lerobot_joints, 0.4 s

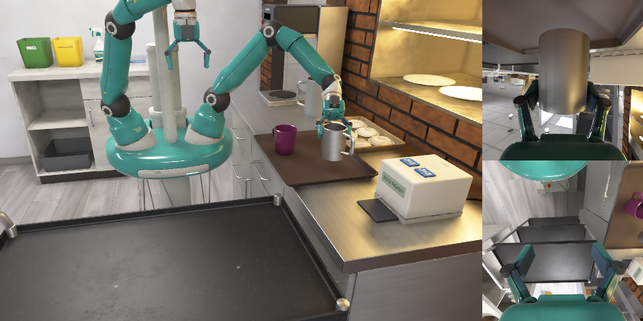R joints -52 33 55 -13 107 50, 365 68 320, 0 0 -100, 0 100 0, 96. L joints 52 16 99 65 51 -120, 498 504 119, 82 -29 -50, 33 94 1, 74. Torso joints 514. Camera 1465 -13 535, -88 20 -43, 22 98 0
{"right_j1.pos": -52.2, "right_j2.pos": 33.3, "right_j3.pos": 55.0, "right_j4.pos": -12.7, "right_j5.pos": 107.4, "right_j6.pos": 50.1, "right_grip.pos": 100, "left_j1.pos": 52.0, "left_j2.pos": 16.0, "left_j3.pos": 98.8, "left_j4.pos": 64.8, "left_j5.pos": 51.3, "left_j6.pos": -119.7, "left_grip.pos": 77, "t1.pos": 513.6}

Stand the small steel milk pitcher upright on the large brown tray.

{"right_j1.pos": -52.2, "right_j2.pos": 33.3, "right_j3.pos": 55.1, "right_j4.pos": -12.7, "right_j5.pos": 107.3, "right_j6.pos": 50.1, "right_grip.pos": 100, "left_j1.pos": 53.9, "left_j2.pos": 18.4, "left_j3.pos": 101.4, "left_j4.pos": 62.2, "left_j5.pos": 57.2, "left_j6.pos": -127.2, "left_grip.pos": 62, "t1.pos": 513.6}
